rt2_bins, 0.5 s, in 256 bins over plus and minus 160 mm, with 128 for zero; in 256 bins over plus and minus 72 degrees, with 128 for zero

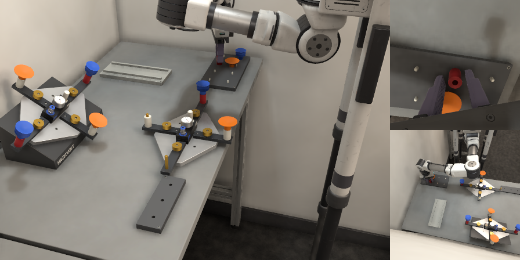R 563 -305 903, 0 0 -100, 38 -93 0, 33. Base. Camera 214 1105 1573, 25 -79 -56, -96 -29 -1

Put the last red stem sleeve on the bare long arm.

0 128 128 127 128 128 128 255 128 128 128
